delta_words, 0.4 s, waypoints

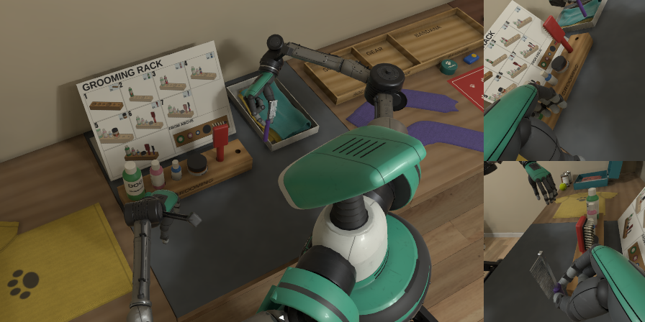R 101 1112 1066, 32 68 -66, -90 0 -43, 1, tips 14 35 124, 16 58 124, 7 45 63, -10 43 56, -22 42 51. L -145 1109 711, 0 100 0, -16 0 -99, 75, tips 15 -2 124, 21 -92 126, 4 -92 126, -13 -92 122, -28 -94 107. Base. Camera 1272, 2 77 63, 100 -3 0

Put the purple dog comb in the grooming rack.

R left 8 tipaway 0 close 1t502512496i502490496m500500501r500500500l501499501 L left 1 ccw 1 open 1t500500500i500500500m500500500r500500500l500500500 B500500500
